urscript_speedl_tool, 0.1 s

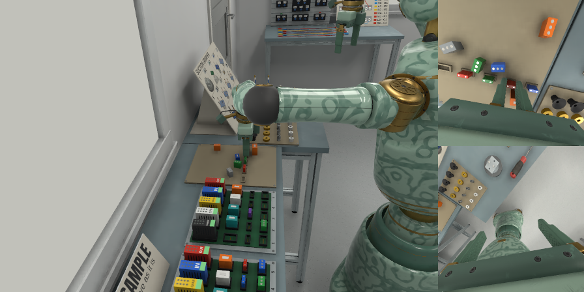R 440 317 1145, 0 100 0, 71 0 71, 110. L 62 598 918, 0 100 0, 14 0 99, 19. Base. Camera 621, -3 53 85, 100 6 0

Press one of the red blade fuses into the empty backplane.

speedl(in_tool([0.000, 0.000, 0.000, 0.00, 0.00, 0.00]), a=5) # right
rq_move(0) # right
speedl(in_tool([0.003, -0.018, -0.135, 0.00, 0.00, 0.00]), a=5) # left
rq_move(255) # left
set_base([0.000, 0.000, 0.00])
